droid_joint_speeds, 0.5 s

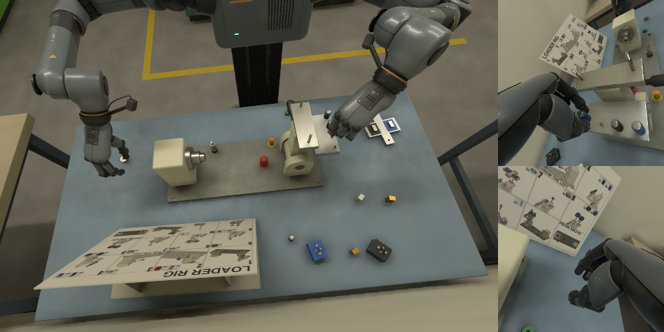R joints -34 77 34 116 -115 63 -147, 444 -441 144, 0 0 -100, 94 -34 0, 29, tips 17 24 124, 26 69 125, 6 70 125, -13 40 66. L joints 26 68 -12 137 83 -73 7, 472 145 234, 3 -6 -100, -59 81 -6, 1, tips 16 -34 123, 24 -58 125, 6 -44 64, -13 -42 57. Torso joints 572. Base. Camera 761 -76 752, -40 -1 -92, 10 99 -5

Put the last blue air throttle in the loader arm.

[0.00, 0.00, 0.01, 0.00, 0.00, 0.00, 0.00, 0.70, 0.000, 0.000, 0.000, 0.000, 0.000, 0.000, 0.000, 0.000, 0.000, 0.000, 0.000, 0.000, -0.14, 0.02, 0.01, 0.08, -0.08, 0.07, 0.00, 1.00, 0.000, 0.000, 0.000, 0.000, 0.000, 0.000, 0.000, 0.000, 0.000, 0.000, 0.000, 0.000, 0.000, 0.000, 0.000, 0.000]
